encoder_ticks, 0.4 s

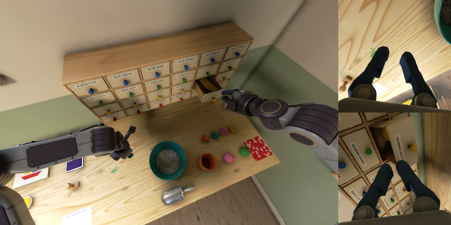R joints 120 58 80 107 52 9 31, 516 -216 368, 78 28 -56, -53 -19 -83, 6. L joints 123 33 50 117 60 -15 -51, 348 189 161, 0 0 -100, -64 -77 0, 18. Torso joints 456. Base. Head 0 60. Camera 227 0 742, 50 0 -87, 0 -100 0
3418,2704,2957,3268,2644,2150,2404,6,3449,2425,2614,3383,2726,1876,1467,18,456,0,0,2048,2047,2731

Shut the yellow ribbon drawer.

3403,2721,2952,3291,2616,2172,2398,8,3449,2425,2614,3384,2726,1876,1467,18,455,0,0,2048,2046,2730
